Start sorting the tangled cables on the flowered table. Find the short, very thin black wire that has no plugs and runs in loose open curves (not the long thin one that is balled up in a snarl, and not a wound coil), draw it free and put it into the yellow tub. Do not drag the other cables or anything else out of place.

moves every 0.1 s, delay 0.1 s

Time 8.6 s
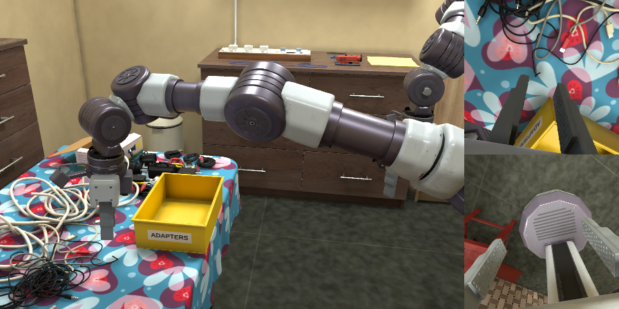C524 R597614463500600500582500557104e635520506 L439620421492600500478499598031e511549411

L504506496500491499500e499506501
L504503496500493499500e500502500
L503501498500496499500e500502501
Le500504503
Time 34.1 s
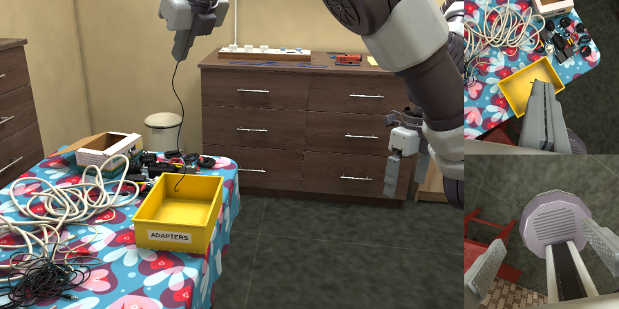C524 R597614463500600500582500557104e634521506 L472541453467584543579500561000e539502380

L502500500
L502502502
L503503504
L503505506
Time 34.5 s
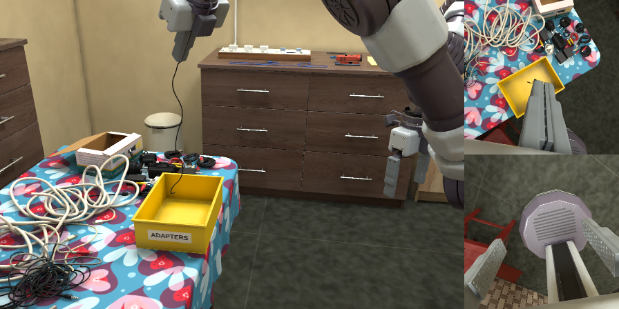C524 R597614463500600500582500557104e634521506 L472542454467584543579500561000e538502380

L504508508499501499500
L504511510
L504513513499501499500
L505516514498500499500
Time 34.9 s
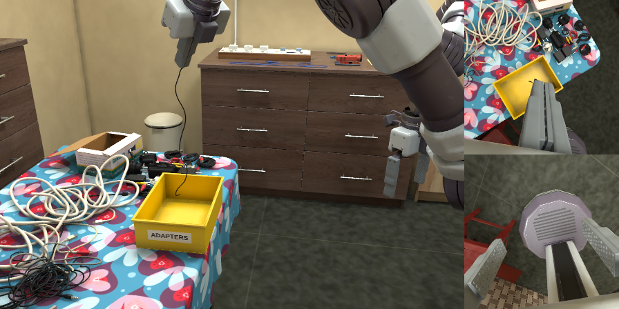C524 R597614463500600500582500557104e634521506 L473547458468585542580500561000e537503382

L505518514498500499500
L505519514498501499500
L505519512498501498500
L504519510498500498500
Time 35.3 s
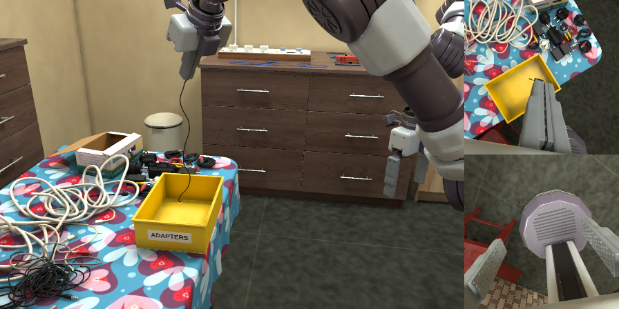C524 R597614463500600500582500557104e634521506 L474555463470587540580500560000e534505386

L504519509498500498500
L504520507497500498500
L504521505497500498500
L504522503497500497500
